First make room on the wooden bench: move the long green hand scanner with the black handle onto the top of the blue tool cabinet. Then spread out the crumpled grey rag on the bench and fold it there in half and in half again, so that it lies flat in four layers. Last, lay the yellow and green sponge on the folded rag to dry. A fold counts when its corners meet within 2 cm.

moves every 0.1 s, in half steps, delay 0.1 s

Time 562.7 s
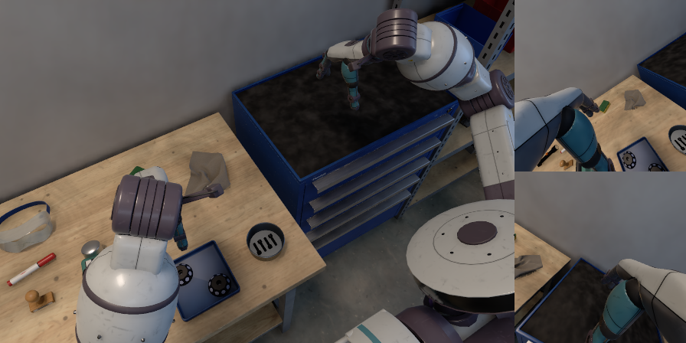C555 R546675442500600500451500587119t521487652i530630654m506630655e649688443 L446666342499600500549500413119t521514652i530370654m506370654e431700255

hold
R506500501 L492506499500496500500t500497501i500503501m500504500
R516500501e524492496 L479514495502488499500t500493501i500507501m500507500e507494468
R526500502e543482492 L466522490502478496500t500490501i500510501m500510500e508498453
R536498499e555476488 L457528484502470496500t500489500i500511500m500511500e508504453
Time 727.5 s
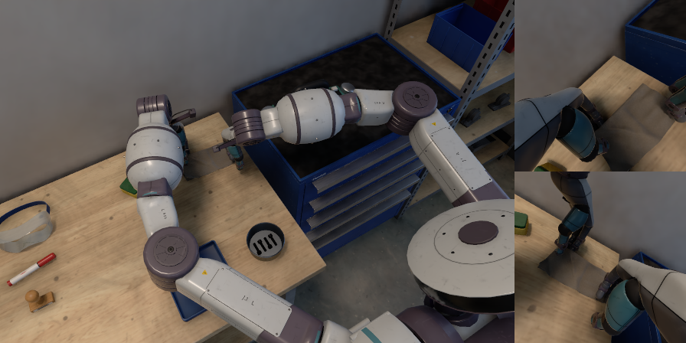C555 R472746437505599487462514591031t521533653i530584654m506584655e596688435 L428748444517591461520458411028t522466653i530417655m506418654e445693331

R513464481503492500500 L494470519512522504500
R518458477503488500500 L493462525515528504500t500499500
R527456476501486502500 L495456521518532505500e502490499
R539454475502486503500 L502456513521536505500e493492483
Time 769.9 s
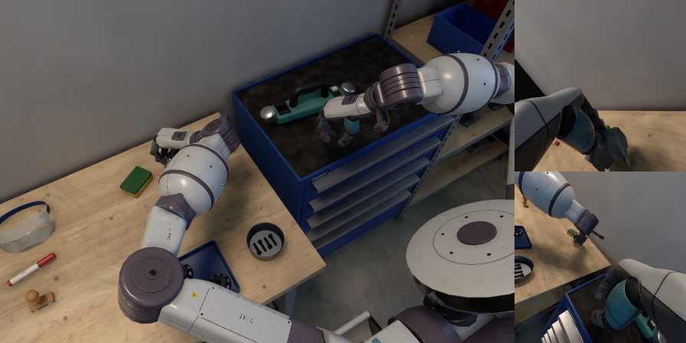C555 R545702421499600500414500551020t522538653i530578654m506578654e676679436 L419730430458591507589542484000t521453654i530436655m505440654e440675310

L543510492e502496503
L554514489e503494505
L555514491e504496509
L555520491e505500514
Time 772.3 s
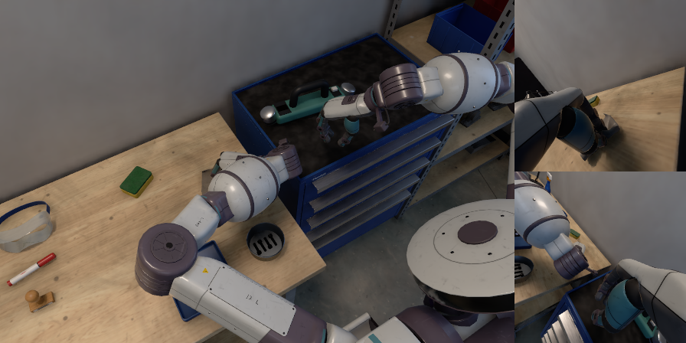C555 R545702421499600500414500551020t522538653i530578654m506578654e676678436 L462749422459591507589542483000t521453654i530436655m505440654e445679325

L500500500
hold
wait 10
L503498500t504468486i498523490m501508495
L504496499t503485494i499507496m501497498
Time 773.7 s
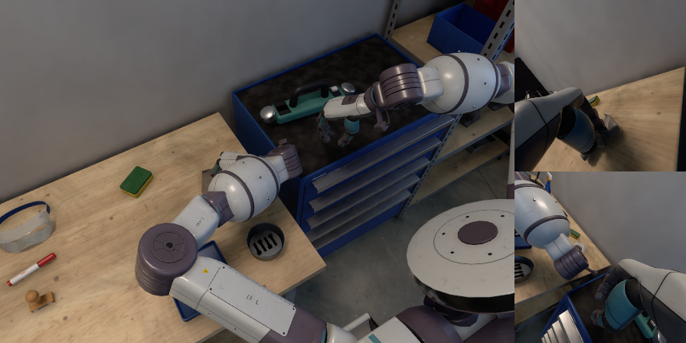C555 R545702421499600500414500551020t522538653i530578654m506578654e676678436 L462749422459591507589542483000t521453654i530436655m505440654e445679325

L504496499t501504499i499490499m501486500
L504496499t501511500i499484499m501486500
L504496499t501514500i500482499m501482501
L506492498t500511501i500489500m500490501
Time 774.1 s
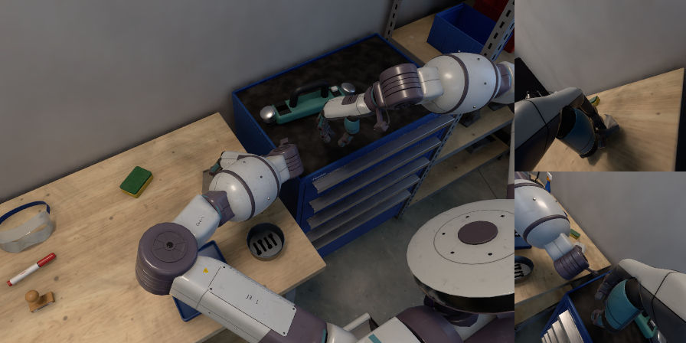C555 R545702421499600500414500551020t522538653i530578654m506578654e676678436 L463748422458591508589542483012t522459653i530425654m506427654e445679325

L517480496498504494500t500504500i500497500
L528466495498508490500t500500501i500502500m499500500e501476484
L529456489497508485500t500499500m500501500
L525452480496510483500
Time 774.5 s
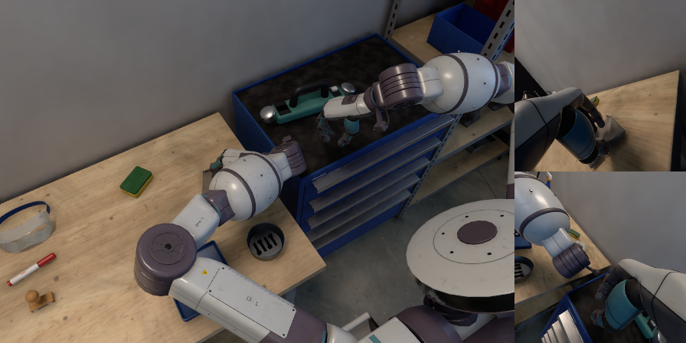C555 R545703421499600500414500551020t522538653i530578654m506578654e676678436 L468743421463593508590537479026t522465653i530419654m506419654e445675322

L501454463496512481500
L474462445494514477500
L448474436493516476500e461510378
L435490438490518475500e462518370
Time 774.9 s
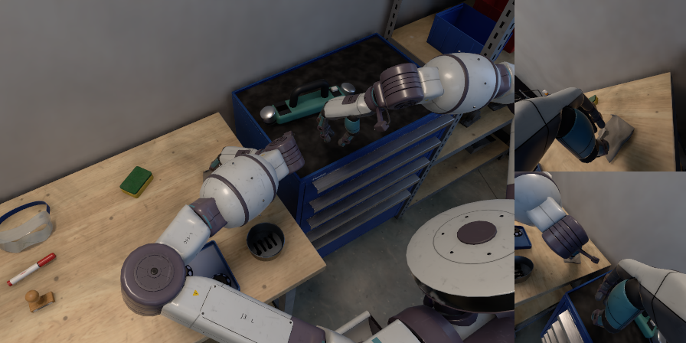C555 R545702421499600500414499551020t522538653i530578654m506578654e676678436 L467734412478597507592523469024t521465653i530420654m506420654e438675302

L426504444490520475500e467538377
L425512450491518477500e470562391
L436514457495514482500e480558416
L452510470496512488500
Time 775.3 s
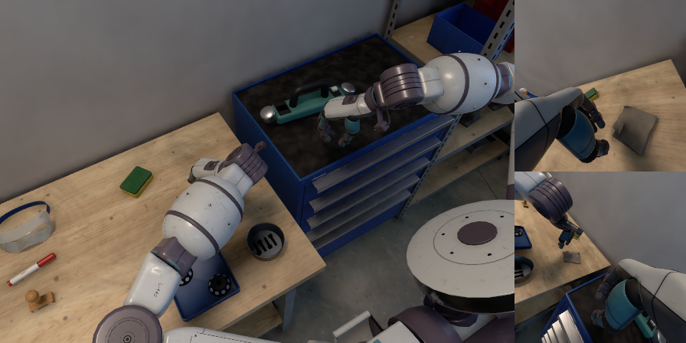C555 R545702421499600500414499551020t522538653i530578654m506578654e677678436 L452735400496600501590504456024t521465653i530420654m506420654e432685279

L477504485498506494500
hold
hold
hold
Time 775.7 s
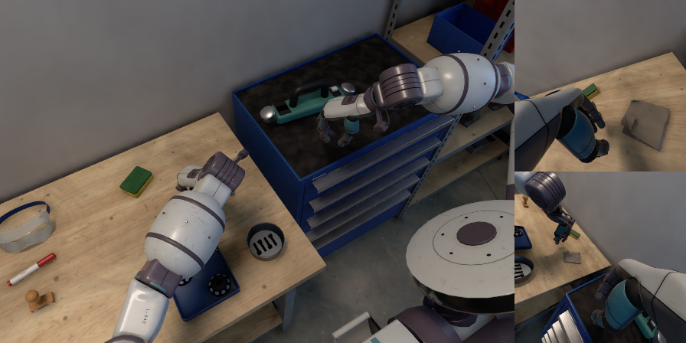C555 R545702421499600500414499551020t522538653i530578654m506578654e676678436 L448736397500600500588500452024t521465653i530420654m506420654e431687275

L498506511501510502500
L497514524502520503500
L497520537503526505500
L497524544505532507500
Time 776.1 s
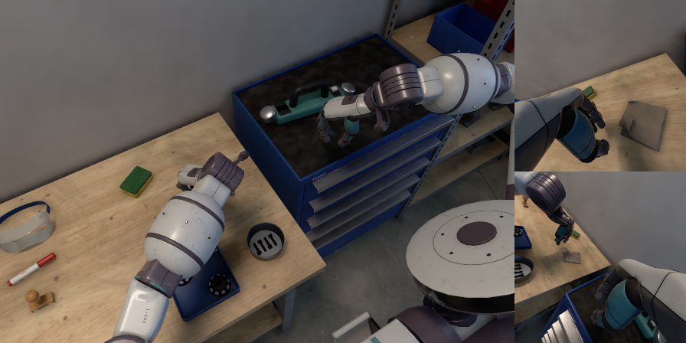C555 R545702421499600500414499551020t522538653i530578654m506578654e676678436 L447738400498600501583502444024t521465653i530420654m506420654e431689276

L496524542506534505500
L497524534506530505500e498514497
L499522523505520504500e499506498
L500522514504510502500
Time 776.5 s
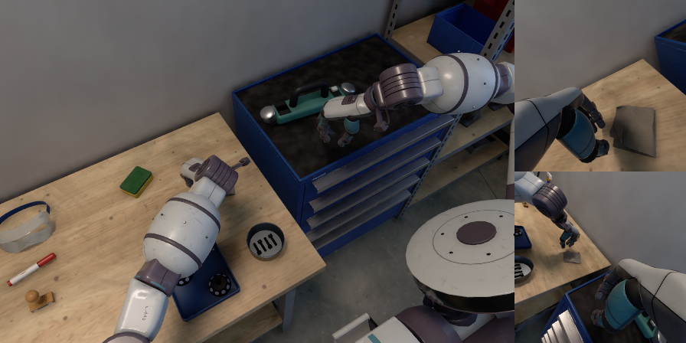C555 R545702421499600500414500551020t522538653i530578654m506578654e676678436 L446743409494600505568507427024t521465653i530420654m506420654e431691277

L500524507
L500528503
L500528500
L500526500
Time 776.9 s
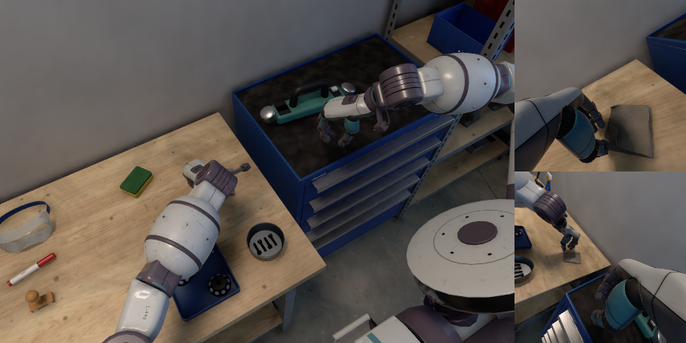C555 R545702421499600500414500551020t522538653i530578654m506578654e676678436 L446748411494600506566508425024t521465653i530420654m506420654e430693277

L500514500
hold
hold
hold
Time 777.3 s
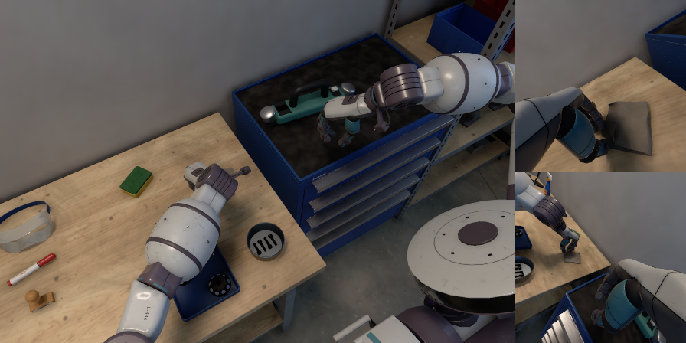C555 R545702421499600500414499551020t522538653i530578654m506578654e676678436 L447750411494600506566509425024t521464653i530420654m506420654e430694277

L498508501497500495500
L497512502488500489500
L496510505486500488500i500499500
Lt501498500i500501500m500501500
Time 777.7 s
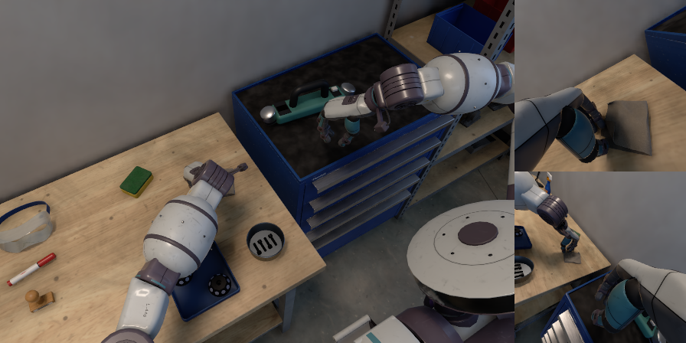C555 R545702421499600500414499551020t522538653i530578654m506578654e676678436 L446750411500600500566500425023t521464653i530420654m506420654e430693279

L500508500496500498500t501493498i500503499m500503499
Lt501491498i500504499
Lt500494499
Lt500499500i500501500
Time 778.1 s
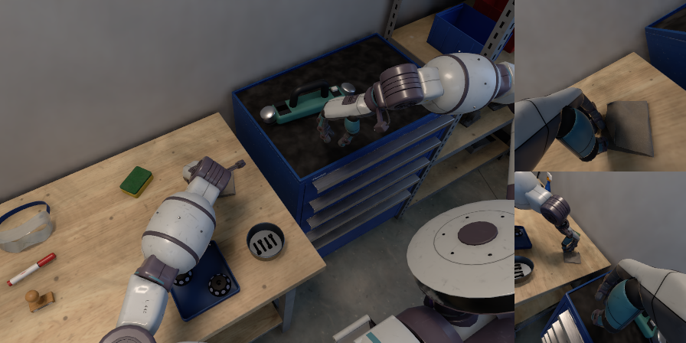C555 R545702421499600500414499551020t522538653i530578654m506578654e676678436 L446751411501600499566499425012t522456651i530424653m506423653e430693280

Lt500502501
L502506499497500500500t500503501
L502504499489500498500t500503501i500498502m500500501
L503502498482500498500t499503501
L503504493484500499500
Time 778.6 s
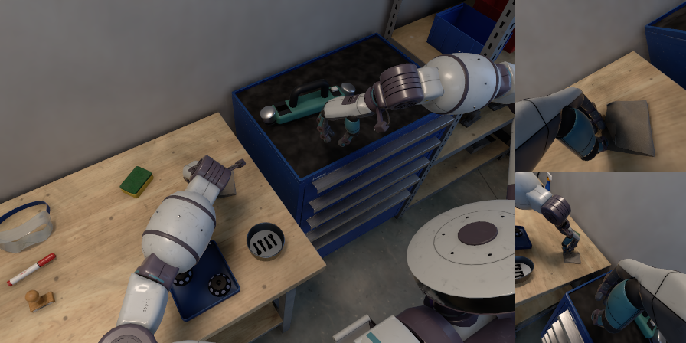C555 R545702421499600500414499551020t522538653i530578654m506578654e676678436 L447750410502600495566495425015t522459652i530423654m506423654e431692283

L505506489t499505501i500496501m500497500
L498500501500500500500
Li500495501
hold
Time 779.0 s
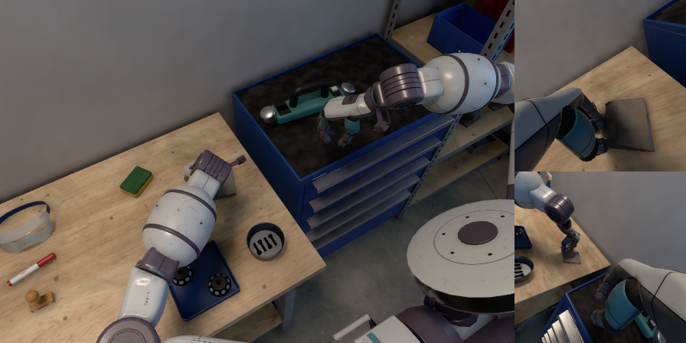C555 R545702421499600500414499551020t522538653i530578654m506578654e676678436 L447750410502600491566493426022t521463653i530421655m506420654e431692283

hold
hold
L502504496i500496500
L503504490t501502500i500495500m500499500
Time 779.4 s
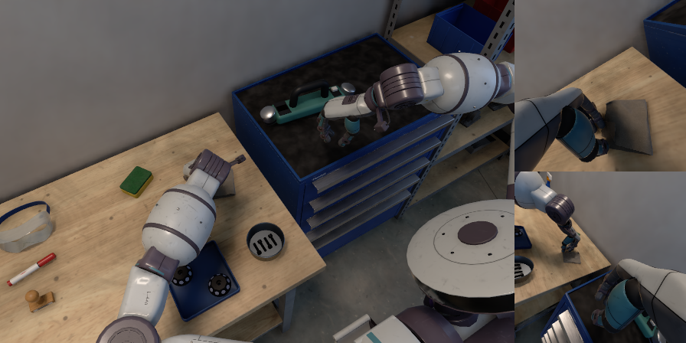C555 R545702421499600500414499551020t522538653i530578654m506578654e676678436 L447750410502600491566492426024t521464653i530420655m506420654e431692283

L505504487
L505504487m500499500
L505504487
L505504487i500501501
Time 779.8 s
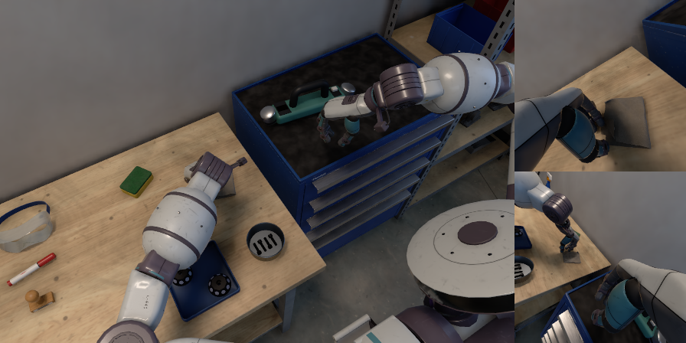C555 R545702421499600500414499551020t522538653i530578654m506578654e676678436 L448750408501600492566493425028t522466653i530415655m506419654e431692281

L505504487
L505504487i500502500
L503506490i500503500
hold
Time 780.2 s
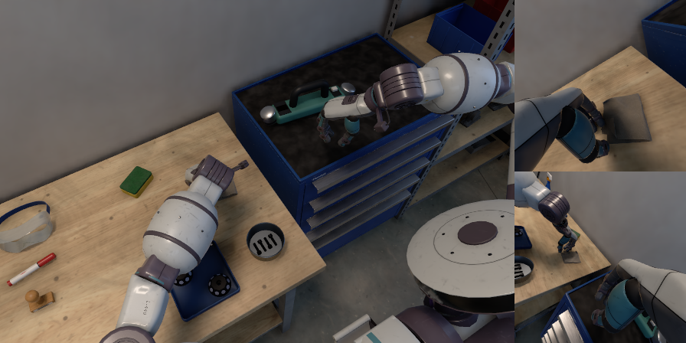C555 R545702421499600500414499551020t522538653i530578654m506578654e676678436 L449750405501600492566493425028t522466653i530416655m506419654e431693279

Li501502500
Li501502499
L502504499t500498500i500503499m500501500
L502498499t500496499i500504499
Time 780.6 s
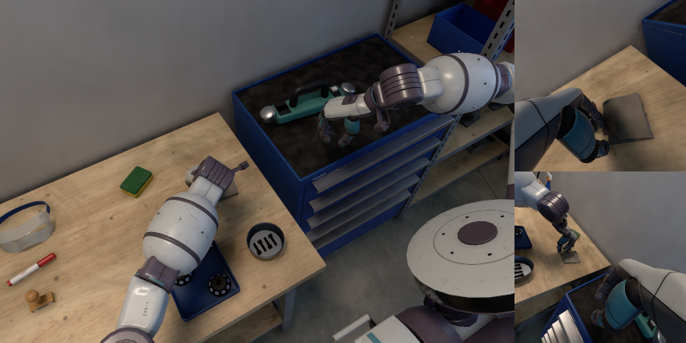C555 R545702421499600500414499551020t522538653i530578654m506578654e676678436 L449750405501600492566493426026t522466653i530419654m506419654e431693279

L500490500500498500500t500499500i499500500
L498490501506490501500
L500496503508482501500e501492502
L501504502510478503500
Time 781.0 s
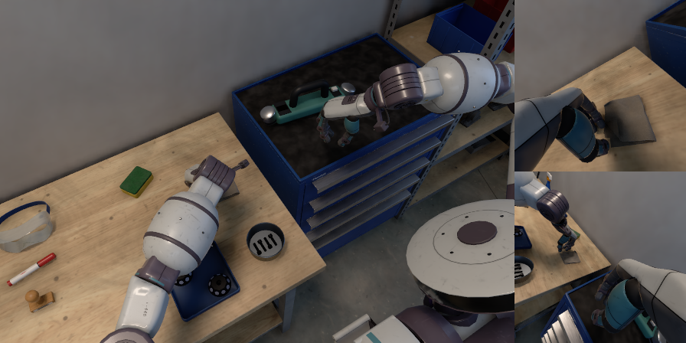C555 R545702421499600500414500551020t522538653i530578654m506578654e676678436 L449749405502600495572495430024t522464653i529420654m506419654e431692279

L500508503510480503500
L501508502506488501500
hold
hold
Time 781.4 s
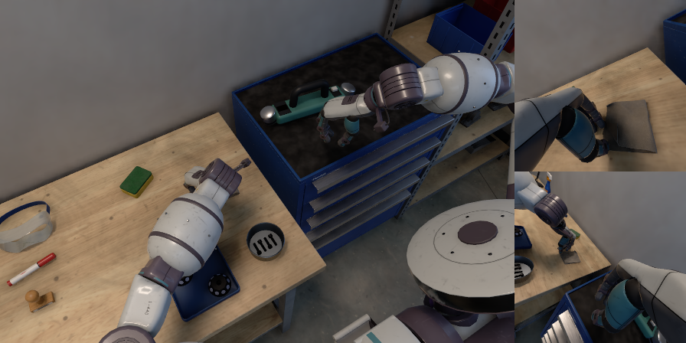C555 R545702421499600500414500551020t522538653i530578654m506578654e676678436 L449750406501600500578499437024t522464653i529420654m506419654e431692279

hold
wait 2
L497500500
hold
L499498498
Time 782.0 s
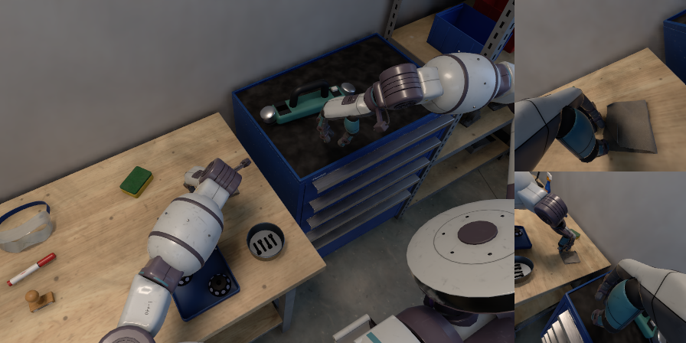C555 R545702421499600500414500551020t522538653i530578654m506578654e676678436 L449749406501600500578499437024t522464653i529420654m506419654e431692279

hold
hold
L501504502
L502508503
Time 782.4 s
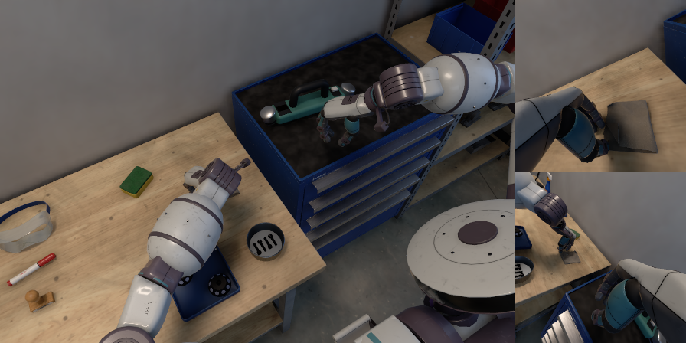C555 R545702421499600500414500551020t522538653i530578654m506578654e676678436 L449749406501600500578499437024t522464653i529420654m506419654e431692279

L502508503
L501506502
hold
hold
L500504500t500497500i501501500m500502500
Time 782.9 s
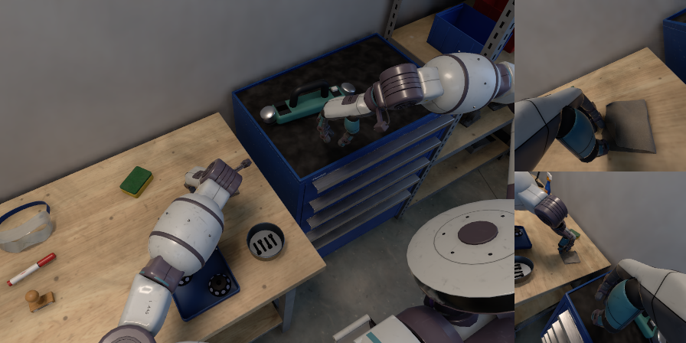C555 R545702421499600500414499551020t522538653i530578654m506578654e676678436 L449750406501600500578499437024t521464653i529420654m506419654e431693280

L500506500t500495500i500505500m500505500
Li500508500
Lt500495500i500504500m500505500
Lt500495500i500504500m500505500
L500508500t500495500i500503500
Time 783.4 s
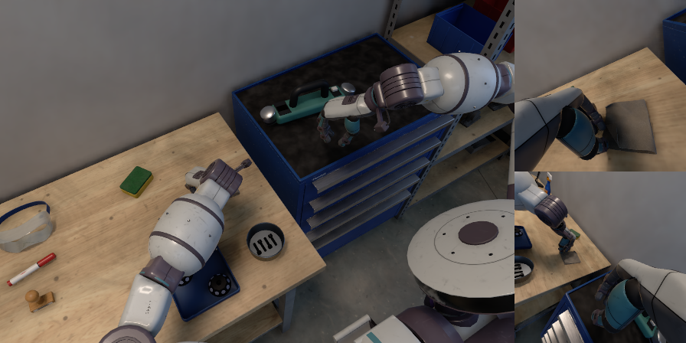C555 R545702421499600500414499551020t522538653i530578654m506578654e676678436 L449750406501600500578499437014t521460653i530426654m506425654e431693280

Lt501490497i500506498m500502499
Lt502478492i500514495m500506497
Lt503474490i500516494m500508496
Lt502483494i500511497m500506498
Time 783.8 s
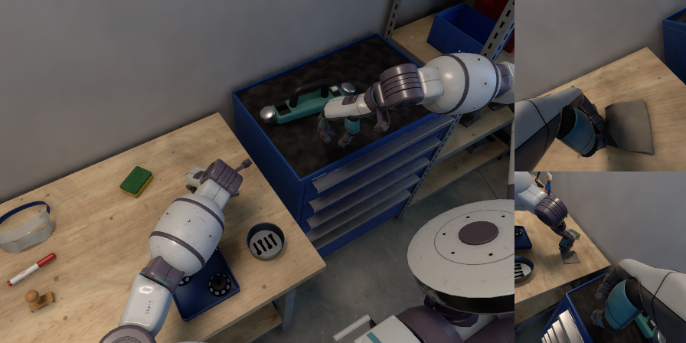C555 R545702421499600500414499551020t522538653i530578654m506578654e676678436 L449751406501600500578499437000t522450651i530432653m506431653e431693280

Lt502486495i499510497
Lt502490496i499509497m500500501
Lt502494498i499507498m500499501
Lt502498500i500504499m500498502
L499506498t502500501i500502500m500497502
